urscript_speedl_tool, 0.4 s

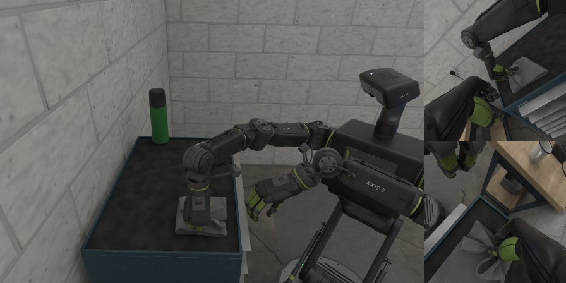R -13 629 626, 1 86 50, 0 50 -86, 0, tips 15 37 126, 22 52 126, 3 50 125, -13 47 122, -28 49 109. L 145 540 572, -17 99 0, 99 17 0, 28, tips 15 -25 124, 21 -68 126, 4 -68 125, -12 -69 122, -28 -71 109. Camera 673, 1 49 87, 100 -2 0

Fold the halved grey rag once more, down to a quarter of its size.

speedl(in_tool([0.002, 0.004, -0.001, 0.00, 0.00, 0.00]), a=5) # right
rq_move(255) # right
set_thumb([0.000, 0.000, 0.000]) # right
set_index([0.000, 0.000, 0.000]) # right
set_middle([0.000, 0.000, 0.000]) # right
set_ring([0.000, 0.000, 0.000]) # right
set_little([0.000, 0.000, 0.000]) # right
speedl(in_tool([0.000, 0.000, 0.000, 0.00, 0.00, 0.00]), a=5) # left
rq_move(180) # left
set_thumb([0.000, 0.000, 0.000]) # left
set_index([0.000, 0.000, 0.000]) # left
set_middle([0.000, 0.000, 0.000]) # left
set_ring([0.000, 0.000, 0.000]) # left
set_little([0.000, 0.000, 0.000]) # left
